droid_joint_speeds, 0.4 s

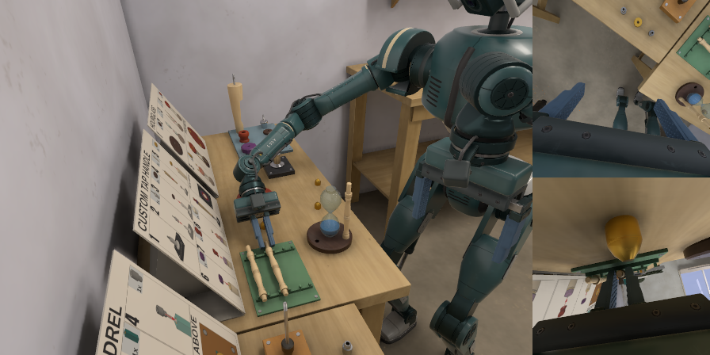R joints 54 35 -61 62 -62 51 -74, 611 -137 847, 29 80 -53, -94 34 0, 15. L joints 105 41 -89 82 -80 102 -138, 519 237 1080, 1 0 -100, 0 -100 0, 110. Torso joints 379. Base. Camera 946 418 1423, -46 -72 -52, -82 57 -7

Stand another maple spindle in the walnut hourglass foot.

[0.00, 0.00, 0.00, 0.01, 0.00, 0.00, 0.01, 1.00, 0.00, 0.00, 0.00, 0.00, 0.00, 0.00, 0.00, 0.00, 0.000, 0.000, 0.000, 0.000]
